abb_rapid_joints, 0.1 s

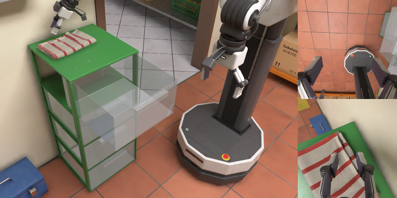R joints 106 30 52 -38 -19 23, 734 -628 973, 45 -36 -81, -42 -89 16, 38. L joints 127 0 67 0 -60 0, 680 247 1112, 0 0 -100, 0 -100 0, 96. Torso joints 752. Camera 1257 534 1580, -54 -53 -65, -72 69 4
T_ROB_R: MoveAbsJ [105.9,30.5,52.4,-38.1,-19.2,23.2], vmax, fine, tool0;
T_ROB_R: g_MoveTo 38.3;
T_ROB_L: MoveAbsJ [126.7,0.0,67.0,-0.1,-59.6,0.0], vmax, fine, tool0;
T_ROB_L: g_MoveTo 96.0;
Set_torso [752.3];

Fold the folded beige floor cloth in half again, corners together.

T_ROB_R: MoveAbsJ [109.9,31.8,56.9,-41.3,-26.3,38.3], vmax, fine, tool0;
